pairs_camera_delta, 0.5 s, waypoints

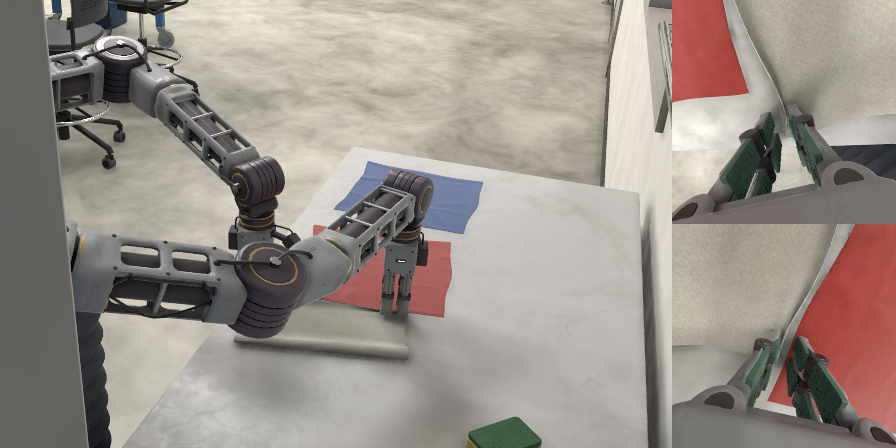R 109 146 1615, -5 86 51, 7 -50 86, 20. L -150 124 1629, -5 86 50, -8 50 -86, 19. Camera 889, 5 -89 -46

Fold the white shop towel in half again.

R: position x=+3 y=-38 z=-6 rotation rx=+1.1 ry=+2.2 rz=+0.9 grip=+21 | L: position x=+2 y=-41 z=-3 rotation rx=+1.3 ry=+0.0 rz=+0.1 grip=+27
